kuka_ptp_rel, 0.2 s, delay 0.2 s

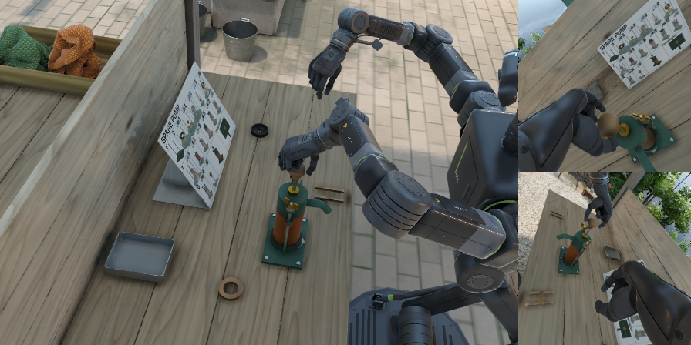R joints 98 73 -76 99 116 -73 -31, 448 -310 1102, 4 8 -100, 53 84 9, 10, tips 15 29 124, 15 64 126, 7 44 74, -9 40 66, -21 39 59. L joints 121 18 -107 101 79 -72 85, 494 -2 1075, -1 0 -100, -100 3 1, 35, tips 15 -12 124, 15 -81 126, 6 -44 74, -10 -40 66, -22 -39 60. Torso joints 293. Base. Camera 492 947 2000, 7 -70 -71, -99 -16 6

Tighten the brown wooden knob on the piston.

R: PTP_REL {A1 -0.05, A2 -0.02, A3 -0.04, A4 0.08, A5 -0.06, A6 0.09, A7 0.05}
R: GRIP(9.8)
L: PTP_REL {A1 -0.69, A2 -7.09, A3 -1.59, A4 -10.23, A5 7.42, A6 -10.64, A7 15.41}
L: GRIP(35.4)
